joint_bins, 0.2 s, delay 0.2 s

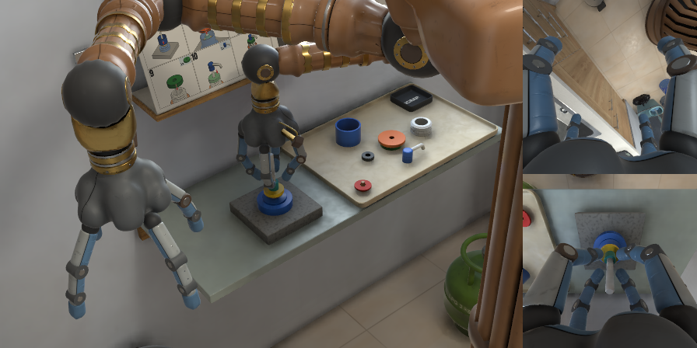R joints -34 65 -72 60 59 -91 21, 446 434 122, 0 -1 -100, 38 93 -1, 40, tips 0 -30 179, 30 0 179, 0 30 179, -29 0 179. L joints 51 92 80 119 -96 -97 -46, -64 729 400, 0 0 -100, 57 -82 0, 195, tips 0 110 179, 110 0 179, 0 -110 179, -110 0 179. Torso joints 406. Camera -844 660 1107, 79 -12 -60, -21 -97 -8

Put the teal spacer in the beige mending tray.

127 127 128 125 127 130 127 42 128 133 128 124 128 128 128 123 128 132 128 128 128 128 128 128 128 128 128 255 128 128 128 128 128 128 128 128 128 128 128 128 128
